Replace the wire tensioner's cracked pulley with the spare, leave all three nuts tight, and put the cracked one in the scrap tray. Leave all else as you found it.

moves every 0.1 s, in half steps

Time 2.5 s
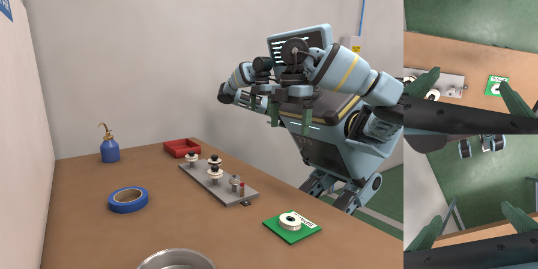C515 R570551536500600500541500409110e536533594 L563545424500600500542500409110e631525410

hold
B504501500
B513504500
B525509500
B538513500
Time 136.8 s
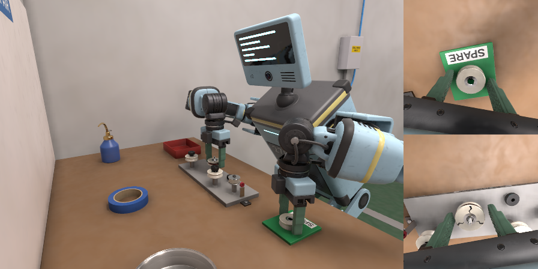C515 R511583455500600500557500418063e494536530 L551591378500600500508500400063e622553353

R500502500500500500503
hold
R500500500500500500478 L500500500500500500481
hold
hold
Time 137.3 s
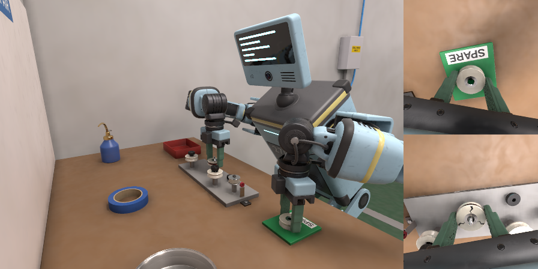C515 R511583455500600500557500418048e494536530 L551591378500600500508500400048e622553353

hold
hold
R502500499500500500495 L500500500500500500495
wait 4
R502498499 L502492499
R502494499 L502482499
R502490499 L500478500
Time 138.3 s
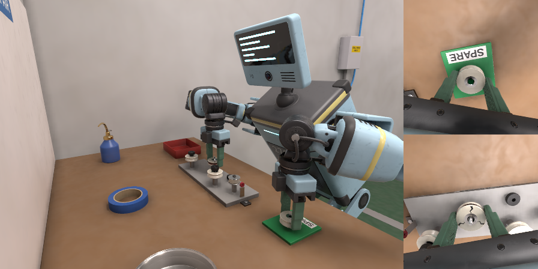C515 R511582455500600500557500418048e494536530 L551589378500600500508500400048e622552353

R502488499 L500476500
R502486499 L500472500
R502484499 L500470500
R502480499 L498468504
R502478499 L497466509
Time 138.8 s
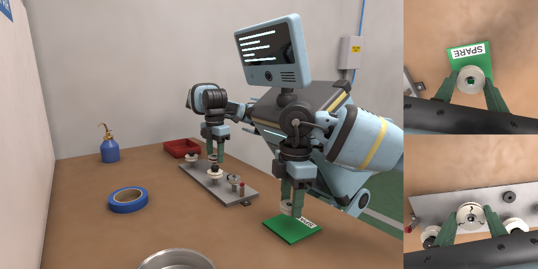C515 R511579455500600500557500418048e495534530 L551582378500600500508500400048e621550354

R500476500 L493464512500502500500
R501476502 L492466513e483478504
R500472500 L490468517500502500500
R497470502 L490472517500504500500
R493474512499500498500 L489482519500504500500
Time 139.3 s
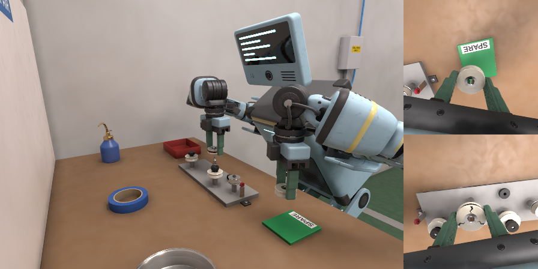C515 R511571455500600500557500418048e496530530 L549572383500600500505500400048e615546355

R488480522499502498500 L487488521500504500500
R485486532 L485490524500506500500
R483490536500502500500e496492537 L483490528
R482492538500504500500 L481490532500506500500
R482494538 L480490535500506500500e470486508
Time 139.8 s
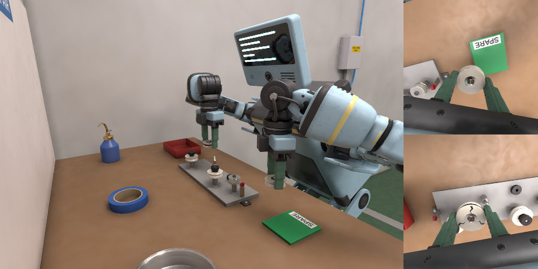C515 R506568464500600499555499416048e495529538 L544570390500600500500500400048e608544356

R482498538500502500500 L480492538500506500500
R481500539502504499500 L479494541500508500500
R479500541 L478496546500508500500
R479500541500502500500 L476496547500508500500
R479498541500504500500 L475496546500508500500
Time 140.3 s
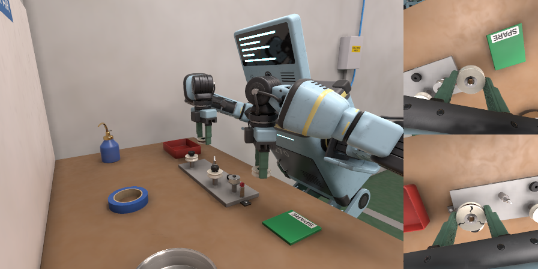C515 R501568474501600500553499415048e493531549 L539569401500600500494500400048e598540360

R479498543500504500500 L474496547501508502500e462484519
R479498543500504500500 L475498546501508502500
R476498543e502502542 L475498546500508500500
R477498542501502502500 L476498543500508500500
R479500543501504502500 L476500543500506500500
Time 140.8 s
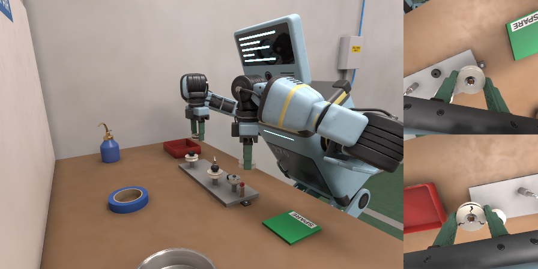C515 R495567487500600500550500413048e493532561 L531568415500600500486500401048e587537365

R480500542500504500500 L479500541500506500500
R480500542 L479500541500508500500
R481502539500502500500 L479498541501508502500
R480502538500504500500 L479498541501508502500
R480500538e508504533 L480500538500506500500
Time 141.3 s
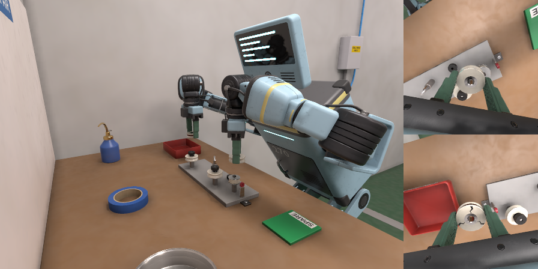C515 R489568499501600499547499412048e494535572 L525568426500600500479500402048e577536372

R481500539502502499500 L478502539500506500500e470490527
R481502539500504500500 L478500539500508500500
R481504537 L478500539500508500500
R480504535500502500500 L479500536500506500500
R482504534 L479502533500506500500
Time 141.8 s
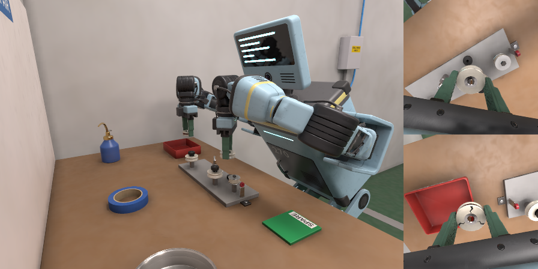C515 R484569509501600499545499411048e497538581 L519568437500600500473500404048e568534380

R484506533501502502500e509504528 L482502534501506502500
R482506531501502502500 L484502533501504502500
R484506530500502500500 L484502530500504500500
R484508530 L486502529500504500500
R483506526500502500500 L486500529500504500500
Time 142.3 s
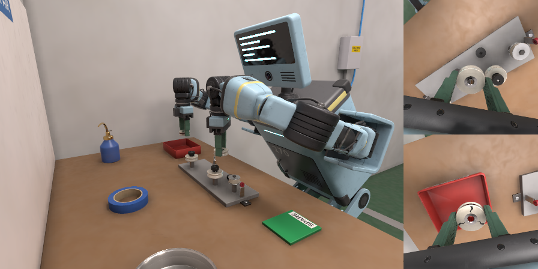C515 R480571517500600499544499410048e499540588 L515569445500600500469500405048e562533386

R486506522 L486500526500504500500
R487504521500502500500 L487504523
R489504519500502500500 L488506522
R489504519 L490510521500502500500
R492504517 L489510519
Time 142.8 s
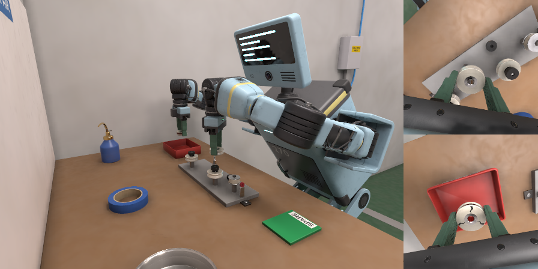C515 R476572523501600499542499409048e501542592 L512570451500600500466500406048e558534392

R497502509 L491510518500502500500
L493510514
hold
L498502501
hold
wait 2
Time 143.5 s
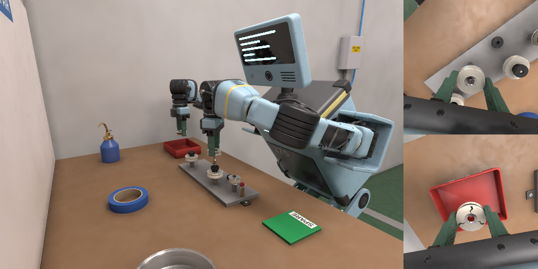C515 R476573524501600499542499409048e501543593 L510573454500600500466500406048e556535395

L501502502
L501506502
L499508503
L498508501
L498510501
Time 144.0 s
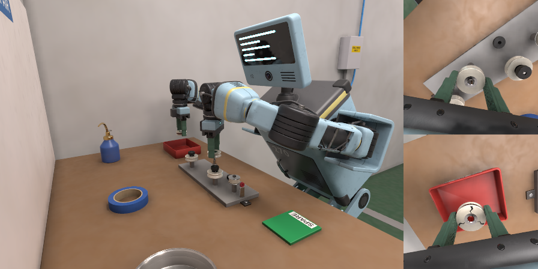C515 R476573524501600499542499409048e501543593 L510574455500600500466500406048e555535395

L500510500
L500510500
L500510500
L503510501
L503510501
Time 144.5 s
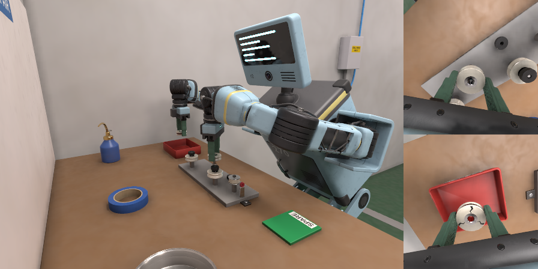C515 R476573524501600499542499409048e501543593 L510577455500600500466500406048e555537394

L500508500
L497506499e503496498
L500506500
L500506500
L500506500
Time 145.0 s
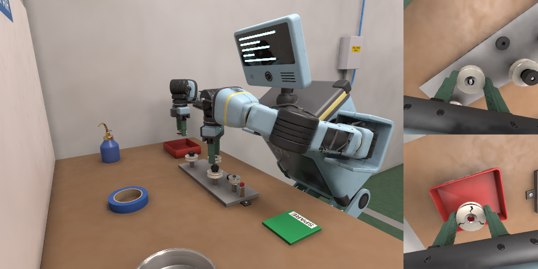C515 R476572524500600499542499409048e501543593 L510580455500600500466500406048e555537394

L500506500
L500506500
L500506500
L500506500
L500506500
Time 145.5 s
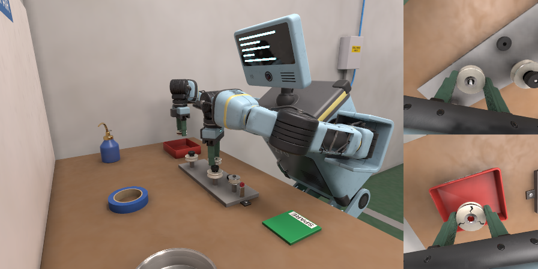C515 R476572524500600499542499409048e501543593 L510581455500600500466500406048e555538394

L500506500
L500504500
L500504500
L500504500
L500506500
L500508500
L500500500
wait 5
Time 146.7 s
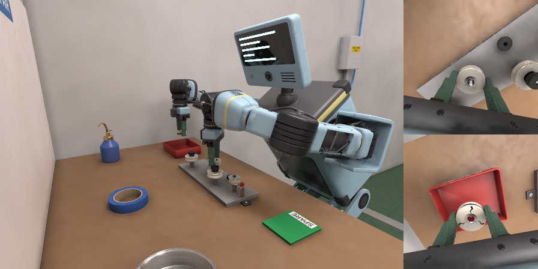C515 R476573524501600499542499409048e501543593 L510582455500600500466500406048e555539393

L500500500500500500514
L500500500500500500513
hold
hold
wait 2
L500490500
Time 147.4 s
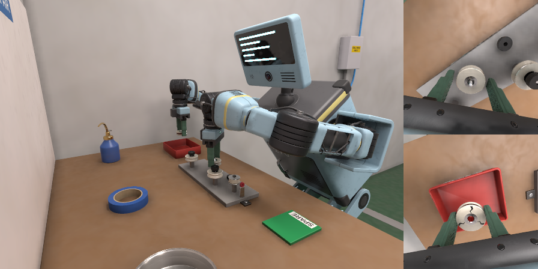C515 R476572524501600499542499409048e501543593 L510582455500600500466500406061e555539393

L500480500
L500474500500502500500
L502472499500500500500
L504470495500494500500
L508470490500488500500
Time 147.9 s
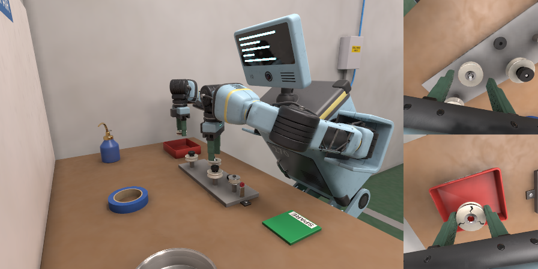C515 R476573524501600499542499409048e501543593 L510575454500600500467500406061e556536394

L511476488500482500500
L513486487500480500496
L513494484500480500500
L515498483500478500497
L514502481500478500500
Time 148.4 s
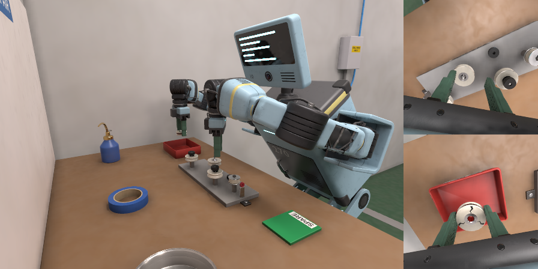C515 R476573524501600499542499409048e501543593 L514571450500600500485500401054e559534390

L513504479500478500496
L514504481500478500500e517494482
L514504481500478500497
L514504481500478500500
L513506479500478500496
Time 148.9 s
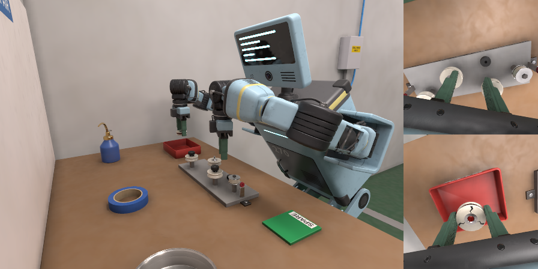C515 R476573524501600499542499409048e501543593 L517573445500600500506500400047e564533385

L512508482500480500500
L510508483500480500496
L510508486499480498500
L511508488500480500500
L511516488500482500500
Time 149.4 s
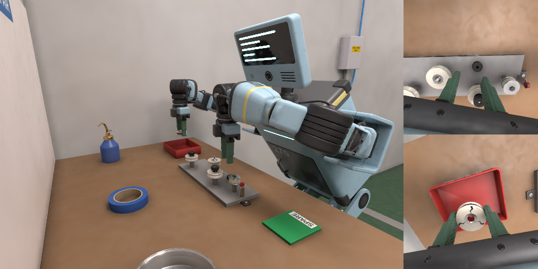C515 R476573524501600499542499409048e501543593 L520575441500600500526500403039e567534381

L508524487500484500500
L508528490500486500500
L507530493500486500503e508508490
L506528494500488500500
L504522495500490500497
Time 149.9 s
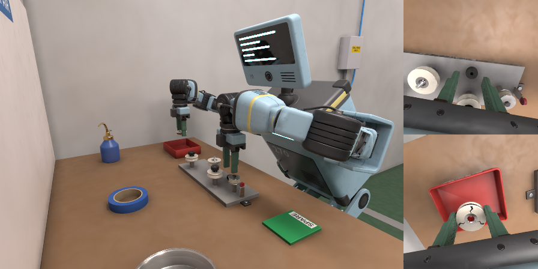C515 R476573524501600499542499409048e501543593 L522582438499600500539500408042e569537377

L502514499
hold
hold
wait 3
L500504500500500500503
L500508500
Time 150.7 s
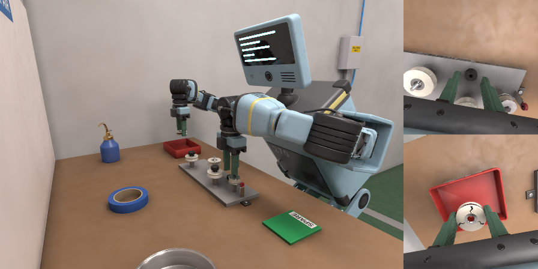C515 R476572524500600499542499409048e501543593 L523584438500600500541500409041e569538377

L500512500500500500495
L500512500500500500494
L502512499
L502512499
L500512500
